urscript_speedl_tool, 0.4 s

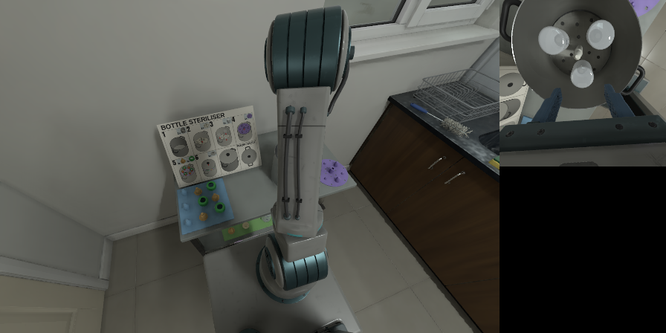R 173 583 504, 0 100 1, 76 0 -65, 65. Base. Head -18 52. Camera 781, 0 79 61, 100 0 0

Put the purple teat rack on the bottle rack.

speedl(in_tool([0.156, 0.113, -0.067, 0.00, 0.01, -0.31]), a=5)
rq_move(144)
set_base([0.000, 0.000, 0.000])
set_head([0.00, 0.00])
